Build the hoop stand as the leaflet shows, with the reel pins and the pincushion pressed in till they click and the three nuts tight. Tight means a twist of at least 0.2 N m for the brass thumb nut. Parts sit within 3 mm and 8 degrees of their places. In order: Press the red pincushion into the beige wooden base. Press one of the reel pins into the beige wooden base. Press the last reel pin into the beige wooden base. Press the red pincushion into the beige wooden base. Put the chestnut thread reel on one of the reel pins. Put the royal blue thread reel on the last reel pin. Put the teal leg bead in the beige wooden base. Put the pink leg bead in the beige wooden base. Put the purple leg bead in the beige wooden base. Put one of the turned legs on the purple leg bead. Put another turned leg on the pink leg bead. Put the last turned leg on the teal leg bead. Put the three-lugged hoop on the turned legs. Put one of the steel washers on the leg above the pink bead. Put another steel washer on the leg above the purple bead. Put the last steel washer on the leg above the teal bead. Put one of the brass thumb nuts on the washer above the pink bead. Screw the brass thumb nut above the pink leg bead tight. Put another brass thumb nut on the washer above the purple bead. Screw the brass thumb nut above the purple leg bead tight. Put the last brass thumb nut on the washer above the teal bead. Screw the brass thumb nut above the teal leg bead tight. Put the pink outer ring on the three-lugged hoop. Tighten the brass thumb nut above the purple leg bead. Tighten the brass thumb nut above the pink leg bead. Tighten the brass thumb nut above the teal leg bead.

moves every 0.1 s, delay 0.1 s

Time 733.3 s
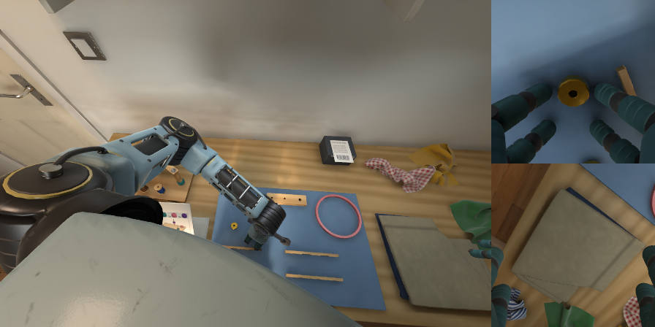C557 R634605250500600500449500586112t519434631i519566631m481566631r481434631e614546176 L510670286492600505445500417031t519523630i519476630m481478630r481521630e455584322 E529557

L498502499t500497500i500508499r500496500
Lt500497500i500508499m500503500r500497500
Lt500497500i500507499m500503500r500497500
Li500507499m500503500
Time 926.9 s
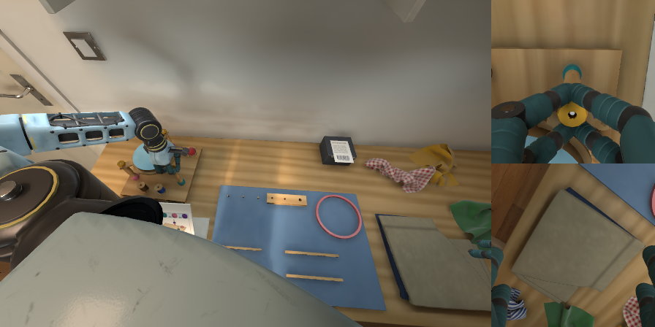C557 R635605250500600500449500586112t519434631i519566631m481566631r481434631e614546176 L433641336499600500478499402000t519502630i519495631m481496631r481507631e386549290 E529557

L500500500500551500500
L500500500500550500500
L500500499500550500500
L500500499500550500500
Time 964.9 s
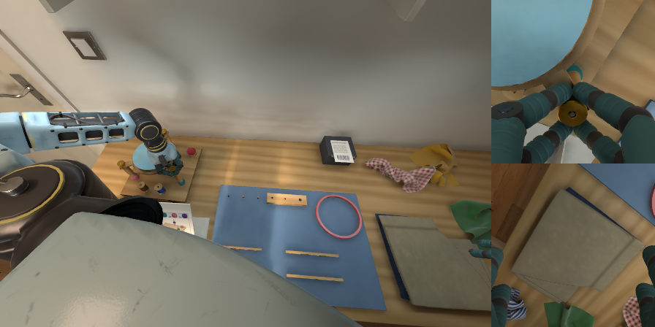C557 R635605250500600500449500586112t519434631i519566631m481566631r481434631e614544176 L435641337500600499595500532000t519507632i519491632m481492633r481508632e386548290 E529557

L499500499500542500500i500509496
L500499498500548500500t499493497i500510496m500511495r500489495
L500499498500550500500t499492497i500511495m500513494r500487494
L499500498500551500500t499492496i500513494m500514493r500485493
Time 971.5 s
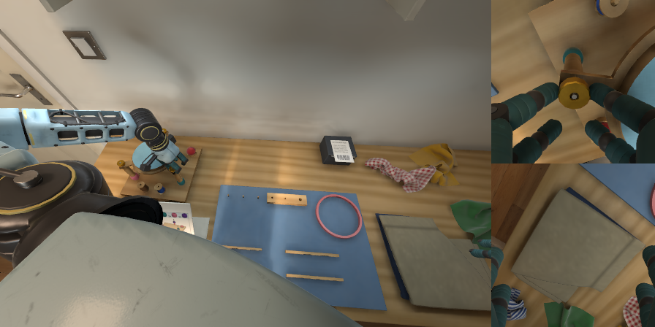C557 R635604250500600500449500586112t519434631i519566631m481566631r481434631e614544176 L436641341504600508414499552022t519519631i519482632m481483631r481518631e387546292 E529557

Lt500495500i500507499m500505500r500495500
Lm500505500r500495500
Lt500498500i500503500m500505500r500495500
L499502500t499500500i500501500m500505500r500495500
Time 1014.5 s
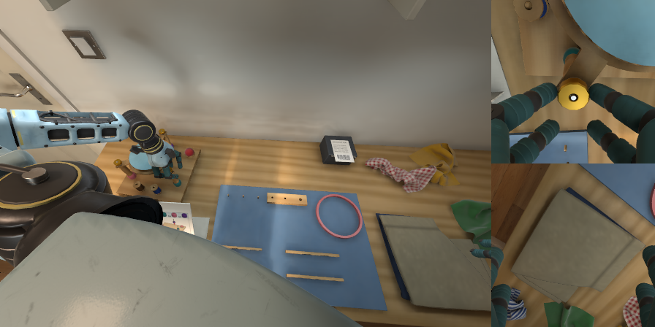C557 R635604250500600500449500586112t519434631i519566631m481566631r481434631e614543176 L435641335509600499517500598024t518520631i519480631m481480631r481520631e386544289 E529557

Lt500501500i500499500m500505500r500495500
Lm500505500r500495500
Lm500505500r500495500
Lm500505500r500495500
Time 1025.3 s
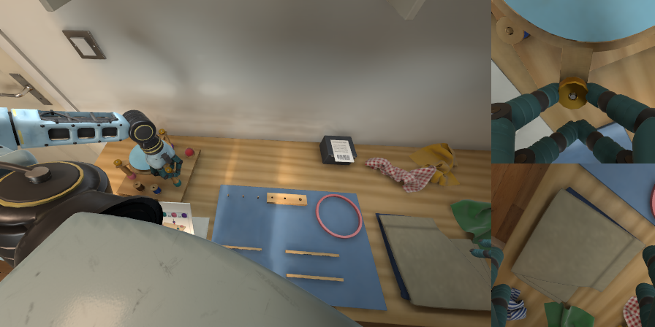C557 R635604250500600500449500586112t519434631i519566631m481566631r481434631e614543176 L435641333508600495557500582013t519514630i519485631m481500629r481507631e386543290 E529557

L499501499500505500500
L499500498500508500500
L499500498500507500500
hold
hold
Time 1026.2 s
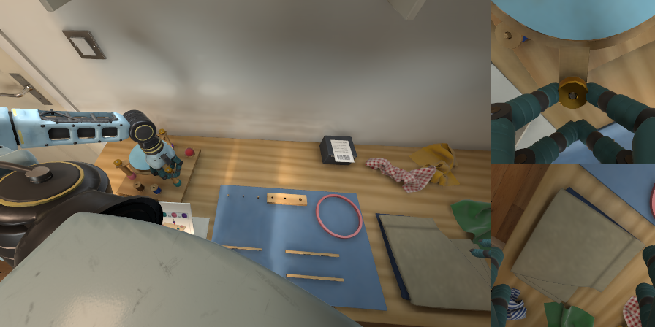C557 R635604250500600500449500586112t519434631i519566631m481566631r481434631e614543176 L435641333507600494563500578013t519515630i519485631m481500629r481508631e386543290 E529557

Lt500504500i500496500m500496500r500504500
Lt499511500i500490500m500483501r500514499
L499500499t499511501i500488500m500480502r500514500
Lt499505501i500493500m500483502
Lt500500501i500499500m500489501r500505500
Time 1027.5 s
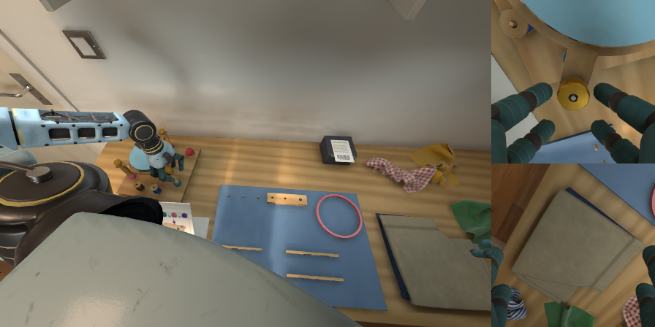C557 R635604250500600500449500586112t519434631i519566631m481566631r481434631e614543176 L435641334508600496542500591033t519524631i519475631m481476631r481524631e386543290 E529557

L500500506501456500500
L499500506501455500500
L498500505500455500500
L498500505500455500500
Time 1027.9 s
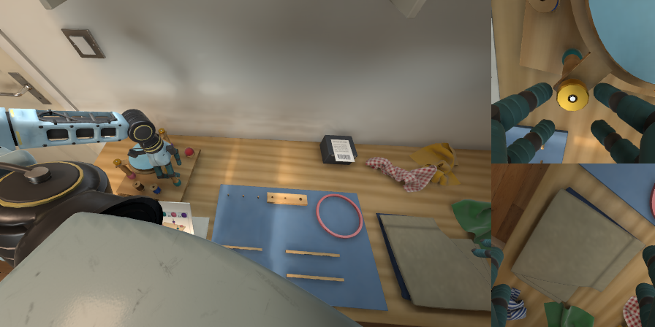C557 R635603250500600500449500586112t519434631i519566631m481566631r481434631e614543176 L435640337509600502487499599033t519524631i519475631m481476631r481524631e386543289 E529557

L497500505500457500500
L496500503500463500500
L495500501500470500500
L496501499500481499500
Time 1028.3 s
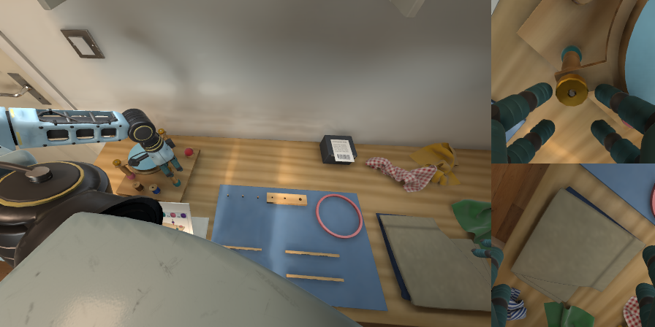C557 R635603250500600500449500586112t519434631i519566631m481566631r481434631e614543176 L434640339507600506441499581034t518525631i519475631m481476631r481524631e385543289 E529557

hold
hold
hold
hold
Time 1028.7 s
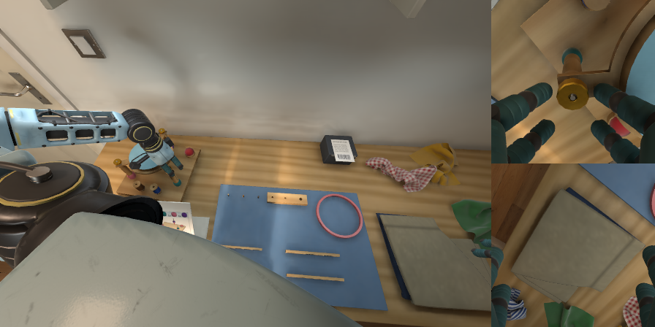C557 R635603250500600500449500586112t519434631i519566631m481566631r481434631e614543176 L433640339506600507432499573033t519524631i519475631m481476631r481524631e386543289 E529557

hold
L500502499
hold
Lt500496500i500505500m500505500r500494500
hold
Lt500496500i500505500m500505500r500494500
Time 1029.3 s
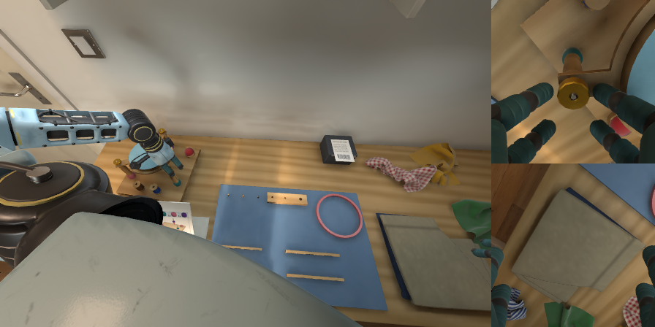C557 R635603250500600500449500586112t519434631i519566631m481566631r481434631e614543176 L433640339506600507432499573029t519523631i519477631m481478631r481522631e386543289 E529557

Lt500496501i500505500m500505500r500494500
Lt500496501i500505500m500505500r500494500
Lt500496500i500505500m500505500r500494500
L500502500t500495500i500506500m500505500r500494500
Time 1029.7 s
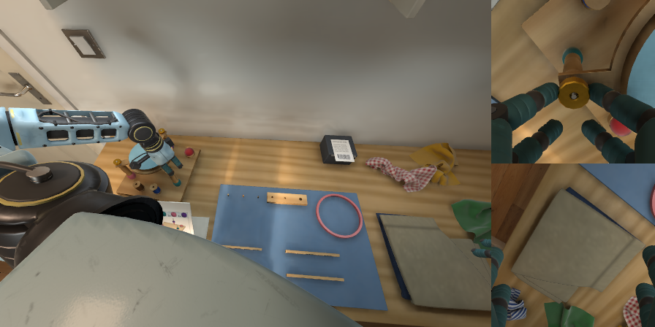C557 R635603250500600500449500586112t519434631i519566631m481566631r481434631e614543176 L433640339506600507432499573021t519519631i519482631m481484631r481515631e386543289 E529557

Lt500494500i500506500m500505500r500494500
Li500507499m500505500r500494500
Lt500499500i500508499m500505500r500494500
Li500508499m500505500
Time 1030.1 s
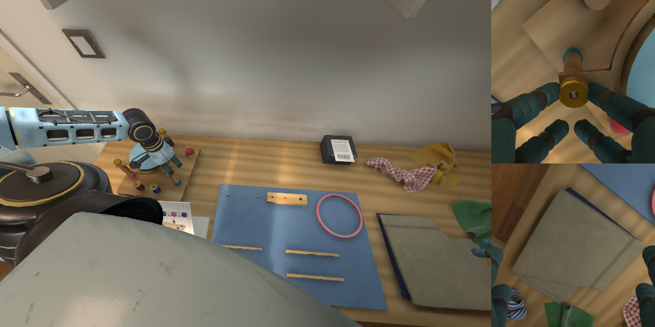C557 R635603250500600500449500586112t519434631i519566631m481566631r481434631e614543176 L434639339506600507432499573017t519517632i519484632m481489631r481508631e386543290 E529557

Lm500505500
Lt500495498i500505498m500502499r500497498
Lt500491497i500511495m500507496r500491495
Lt500487496i500516493m500512494r500486493
Lt500488496i500517493m500513493r500486493
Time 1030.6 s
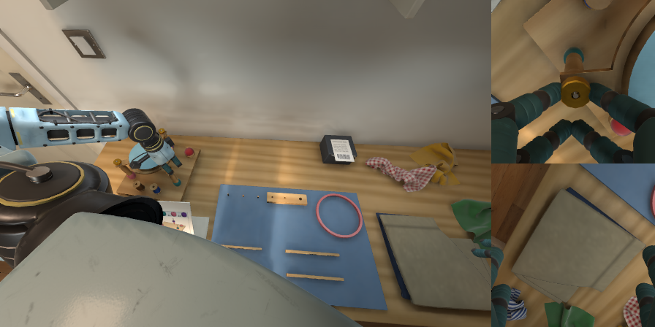C557 R635603250500600500449500586112t519434631i519566631m481566631r481434631e614543176 L434640339506600507432499573014t519517631i519486631m481493631r481504630e386543290 E529557

hold
hold
hold
L500502499500506500500
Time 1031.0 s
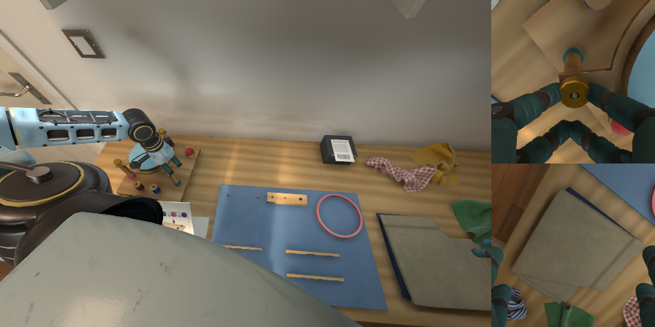C557 R635603250500600500449500586112t519434631i519566631m481566631r481434631e614543176 L434640339506600507432499573013t519516631i519486631m481493630r481502630e386543290 E529557

L500502499500511500500
L500502499500510500500
Lm500513494
hold
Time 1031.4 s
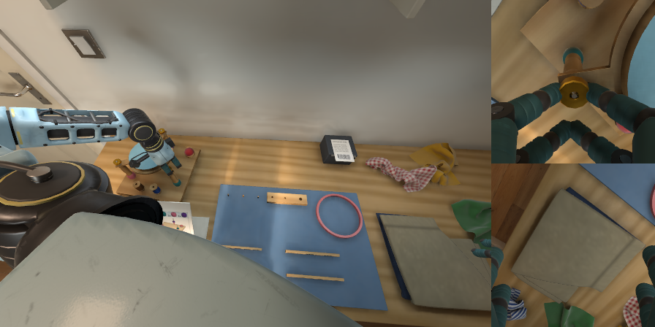C557 R635603250500600500449500586112t519434631i519566631m481566631r481434631e614543176 L434640339506600506439499579013t519515631i519486631m481493630r481503630e386543290 E529557

hold
L499502500501501499500
L500502499500505499500
L500502498500509499500
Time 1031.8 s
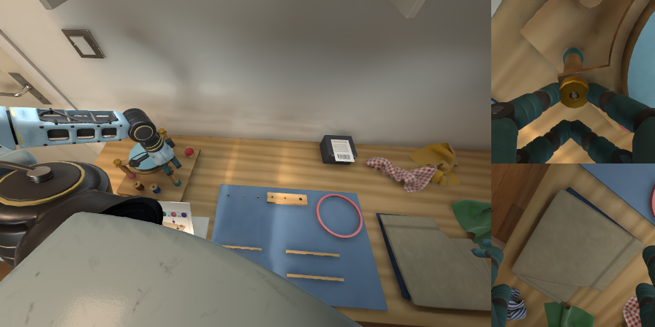C557 R635603250500600500449500586112t519434631i519566631m481566631r481434631e614543176 L434640339507600506440499580013t519515631i519486631m481494630r481503630e386543290 E529557

L500502498500508500500
hold
hold
hold
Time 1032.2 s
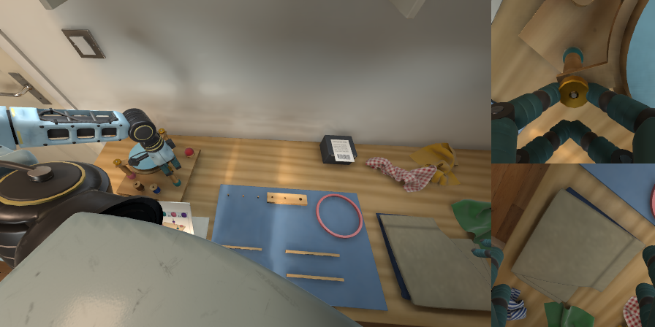C557 R635603250500600500449500586112t519434631i519566631m481566631r481434631e614543176 L434640339507600505447499585013t519515630i519486632m481493630r481502630e386543290 E529557

Lr500489494
hold
hold
L499502499500504499500e498503498
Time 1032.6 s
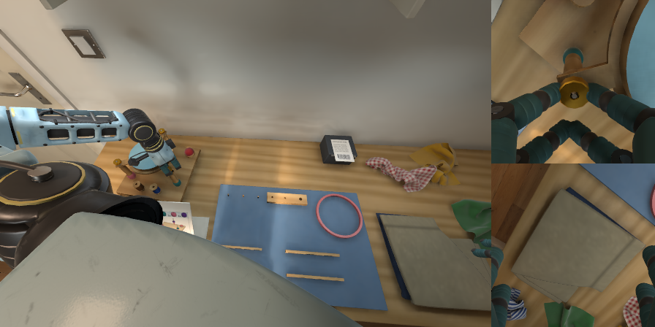C557 R635603250500600500449500586112t519434631i519566631m481566631r481434631e614543176 L434640339507600505447499585013t519515631i519486631m481493631r481502630e386543290 E529557

L499502499500507499500
L499502499500507499500
hold
hold
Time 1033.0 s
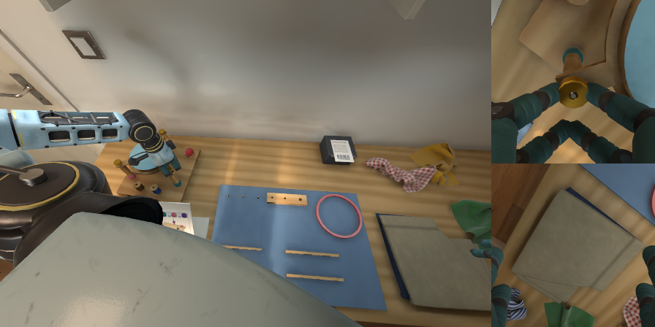C557 R635604250500600500449500586112t519434631i519566631m481566631r481434631e614543176 L434640338507600504452500588013t519515630i519486632m481493631r481502629e385544289 E529557

hold
hold
hold
hold
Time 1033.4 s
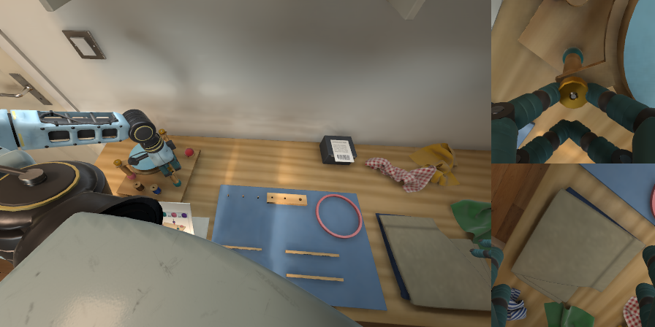C557 R635604250500600500449500586112t519434631i519566631m481566631r481434631e614543176 L434640338508600504453500589013t519515630i519486632m481493631r481501629e385544289 E529557

hold
L500502499501504500500
L500502499501507500500
L500502499500506499500
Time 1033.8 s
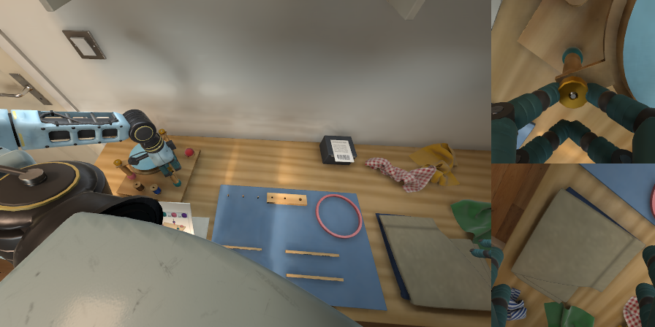C557 R635604250500600500449500586112t519434631i519566631m481566631r481434631e614543176 L434640338507600504456499590013t519515630i519485632m481492631r481501629e385544289 E529557

L499502499500503499500
hold
hold
hold
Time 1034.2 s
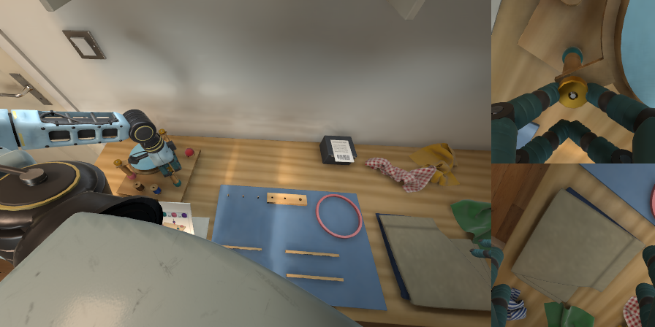C557 R635604250500600500449500586112t519434631i519566631m481566631r481434631e614543176 L434640338508600504459500591013t519515630i519485632m481493631r481501629e385544289 E529557

hold
hold
hold
hold
hold
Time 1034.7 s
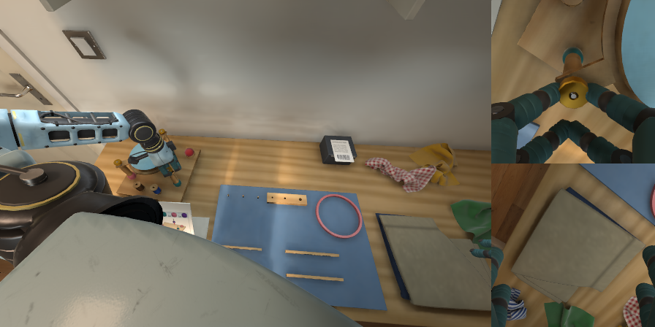C557 R635604250500600500449500586112t519434631i519566631m481566631r481434631e614543176 L434640338508600504459500591013t519515630i519486632m481492631r481501629e385544289 E529557

hold
L499502499500504499500
L499502499501508499500
hold
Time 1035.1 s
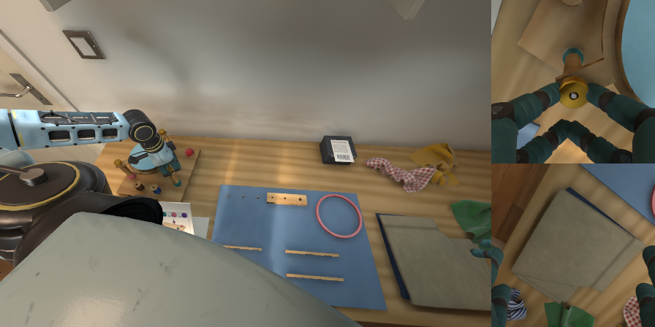C557 R635604250500600500449500586112t519434631i519566631m481566631r481434631e614543176 L434640338508600504460500592013t519515630i519486632m481492631r481500629e385544289 E529557

L499502499500504500500
L499503499
hold
hold
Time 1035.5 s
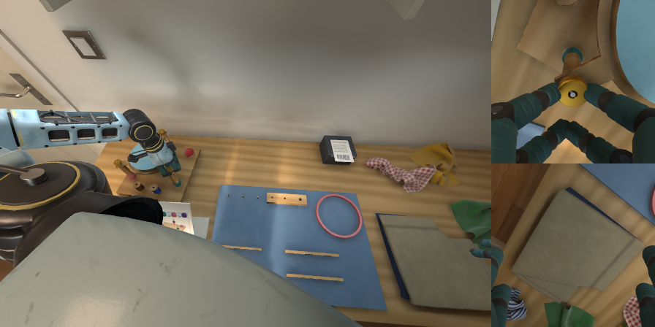C557 R635604250500600500449500586112t519434631i519566631m481566631r481434631e614543176 L435640338508600503466499594013t519515630i519485632m481491632r481499628e385544289 E529557

hold
hold
hold
Lr500493497
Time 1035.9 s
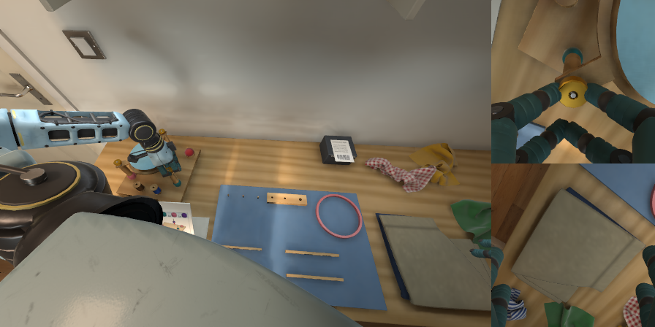C557 R635604250500600500449500586112t519434631i519566631m481566631r481434631e614543176 L435640338508600503466500594013t519515630i519485632m481490632r481498627e386544289 E529557

hold
hold
hold
hold
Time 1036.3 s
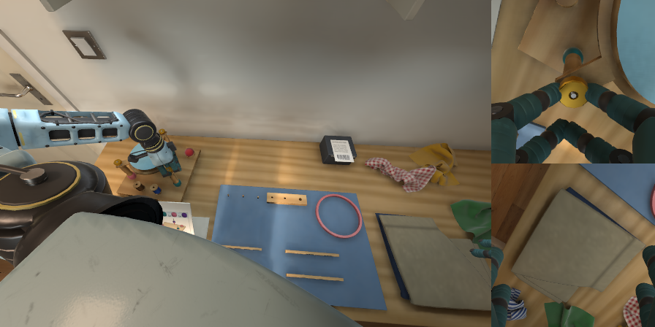C557 R635604250500600500449500586112t519434631i519566631m481566631r481434631e614543176 L435640338508600503466500594013t519515630i519486631m481491632r481498627e386544290 E529557

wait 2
L500503500501504499500
L500503499501507499500
L500503499500506499500
hold
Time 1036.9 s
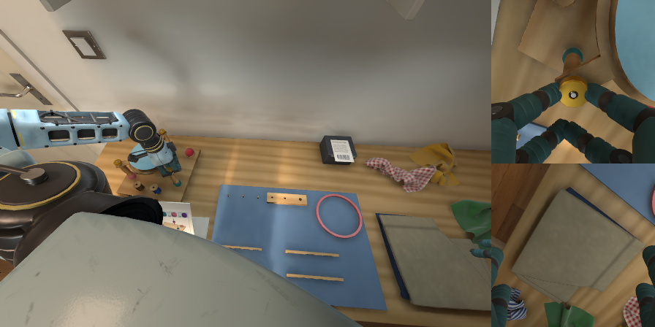C557 R635604250500600500449500586112t519434631i519566631m481566631r481434631e614543176 L435640338508600503471499596013t519515630i519485632m481490632r481498627e386544289 E529557

L499503500
L499503500500501499500
hold
hold
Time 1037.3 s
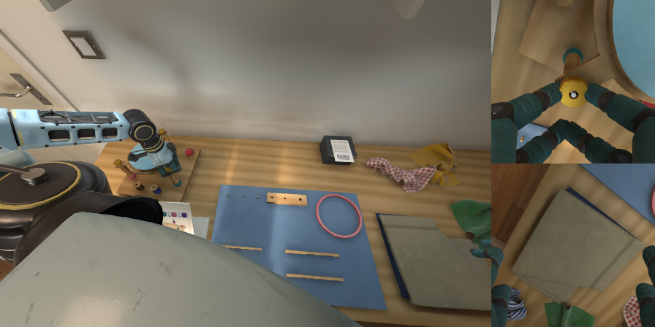C557 R635604250500600500449500586112t519434631i519566631m481566631r481434631e614543176 L435640338508600503472500596014t519515630i519485632m481490632r481498628e386544289 E529557

Lt500501501i500502500m500504499r500506504
Li500502499m500498499r500509503
Li500501499m500497499r500510501
Lt500503500i500497500m500492500r500511500
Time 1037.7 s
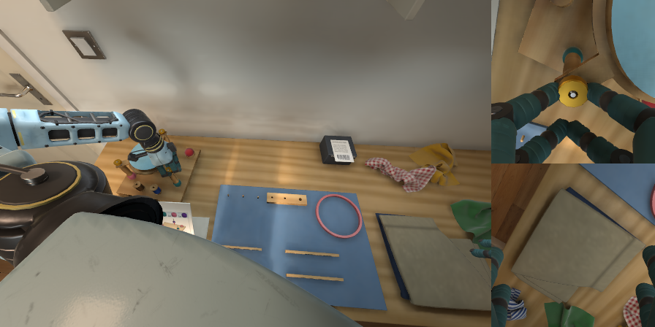C557 R635604250500600500449500586112t519434631i519566631m481566631r481434631e614543176 L435640338508600503473500596017t519517631i519484632m481490632r481503630e385544289 E529557

Lt500510499i500492499m500486499r500517500
Lm500488500r500515501
Lt499505500r500511501
Lt499501501i500498500m500497500
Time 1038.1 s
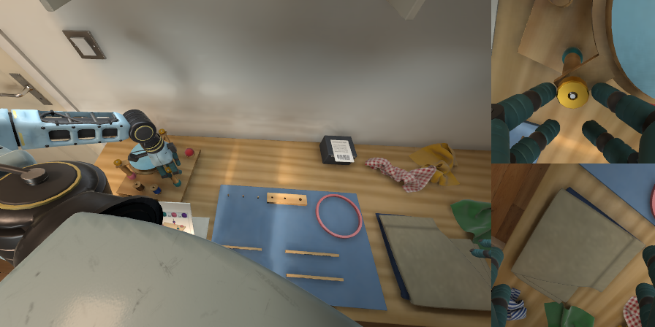C557 R635604250500600500449500586112t519434631i519566631m481566631r481434631e614543176 L435641338508600503473499596031t519524630i519477631m481478631r481519630e386544289 E529557

Lt500498500
hold
Lt500499500r500501500
hold
hold
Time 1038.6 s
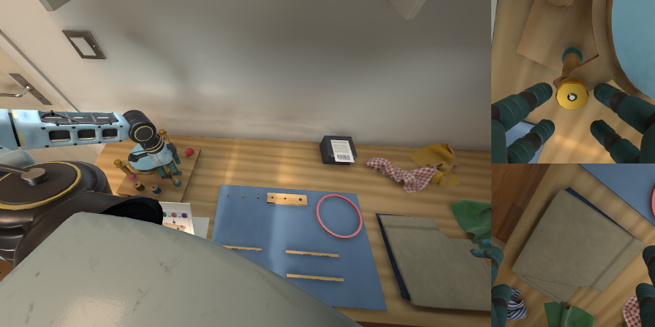C557 R635604250500600500449500586112t519434631i519566631m481566631r481434631e614543176 L435641338509600503473500596033t519525631i519475631m481476631r481524631e386544289 E529557

L500500498500507500500r500501500
L500500497500515500500
L500499495500524500500
L500499493500531500500
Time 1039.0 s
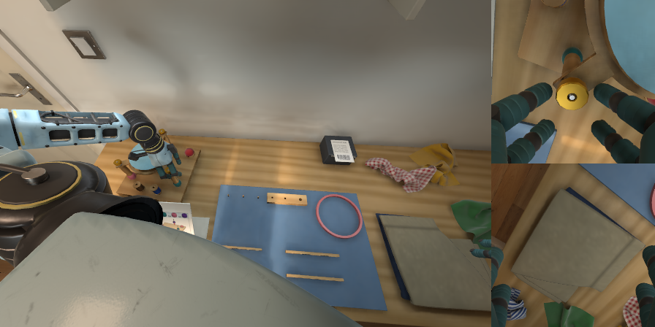C557 R635604250500600500449500586112t519434631i519566631m481566631r481434631e614543176 L435641337509600502484500599033t518525631i519475631m481475631r481525631e386544289 E529557

L499499493500535500500
L499499494500536500500
L499500495500531500500
L499501496500524500500
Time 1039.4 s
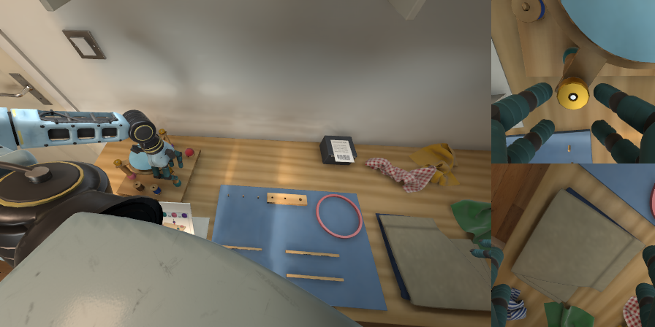C557 R635604250500600500449500586112t519434631i519566631m481566631r481434631e614543176 L435641335509600498526500596033t518525631i519475631m481475631r481525631e386543289 E529557

L499500497500514500500
hold
hold
hold
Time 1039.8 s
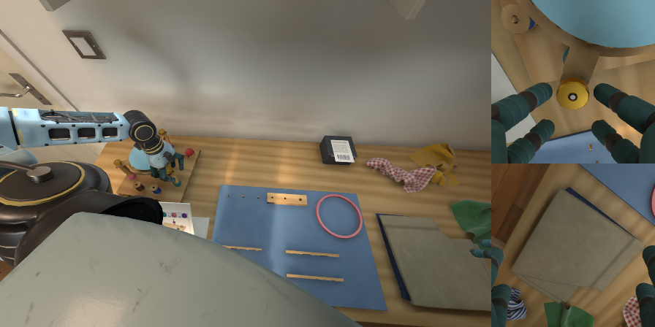C557 R635604250500600500449500586112t519434631i519566631m481566631r481434631e614543176 L435641334508600496542500591033t518525631i519475631m481475631r481525631e386543290 E529557

hold
L499499500
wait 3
Lt500495500i500505500m500506500r500495500
hold
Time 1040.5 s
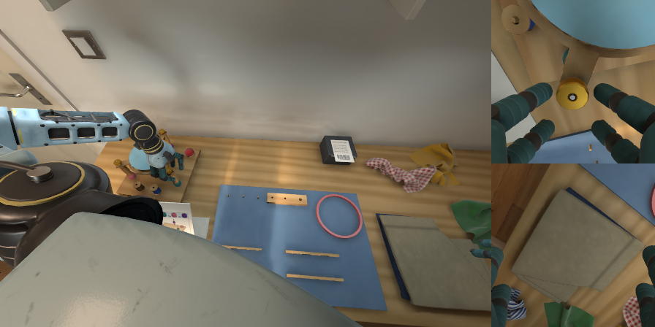C557 R635604250500600500449500586112t519434631i519566631m481566631r481434631e614543176 L435641334508600496542500591033t518525631i519475631m481475631r481525631e386543290 E529557

Lt500495500i500505500m500506500r500495500
Lt500495500i500505500m500506500r500495500
Lt500495500i500505500m500506500r500495500
Lt500501500i500500499m500506500r500495500
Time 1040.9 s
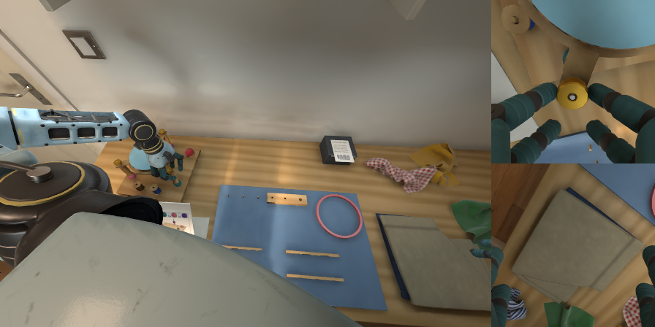C557 R635604250500600500449500586112t519434631i519566631m481566631r481434631e614543176 L435641334508600496542500591023t518519631i519480631m481482631r481519631e386543290 E529557

Lm500506500r500495500
Lm500506500r500495500
Lm500506500r500495500
Li500499500m500506500r500495500
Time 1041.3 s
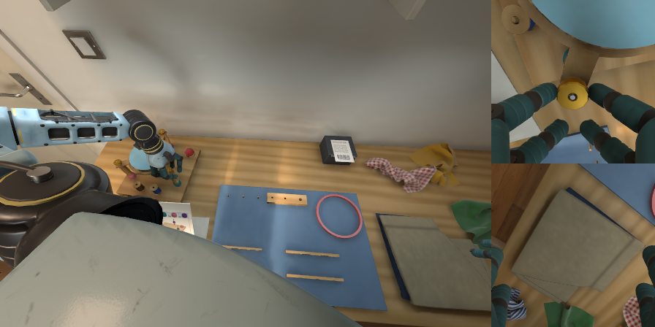C557 R635604250500600500449500586112t519434631i519566631m481566631r481434631e614543176 L435641334508600496542500591024t518520631i519479631m481489631r481513631e386543290 E529557

Lm500505500r500495500
Lr500495500
Lr500495500
Lt500496499i500505499m500506497r500495498
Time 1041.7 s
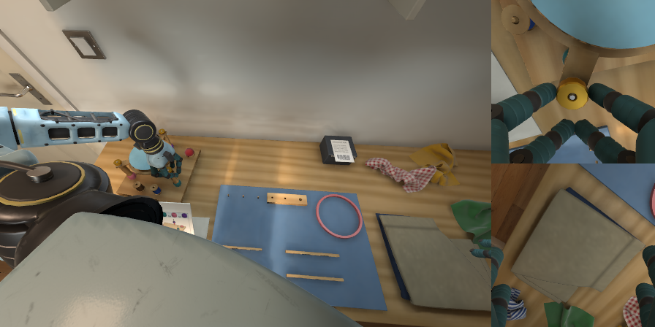C557 R635604250500600500449500586112t519434631i519566631m481566631r481434631e614543176 L435641334508600496542500591025t518520631i519479631m481494632r481509631e386543290 E529557

Lt500495500i500504500m500502499r500496499
Lt501500500
Lt500498499i500503499m500507497r500493497
Lt500494497i500509497m500513494r500488494
Lt500490496i500514495m500517491r500484492
hold
L500499499500503500500
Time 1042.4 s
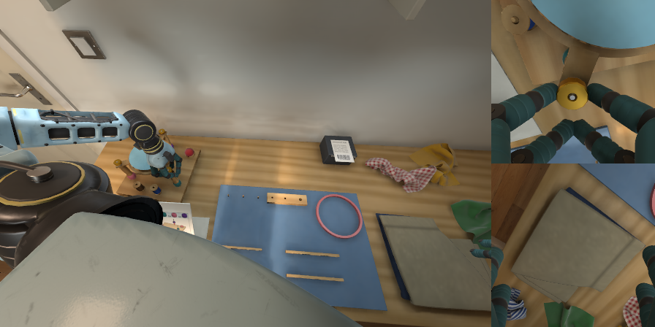C557 R635604250500600500449500586112t519434631i519566631m481566631r481434631e614543176 L435641334508600496542500591020t519517630i519481630m481495631r481506631e386543290 E529557

L500499498501508500500
L499499498501509500500
hold
L500500499500503500500
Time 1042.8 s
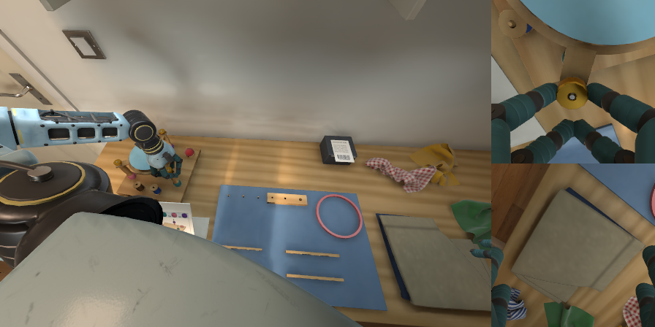C557 R635604250500600500449500586112t519434631i519566631m481566631r481434631e614543176 L435641334508600496549499587020t519517630i519481630m481495631r481506631e386543290 E529557

hold
hold
L499499499500504500500e498503497
L499499498500507499500
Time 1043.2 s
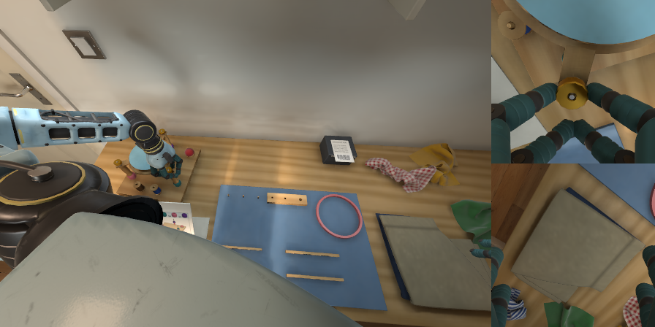C557 R635604250500600500449500586112t519434631i519566631m481566631r481434631e614543176 L435641334508600496550500586020t519517630i519481630m481495631r481506631e386543290 E529557

L499499498500507499500
hold
hold
hold
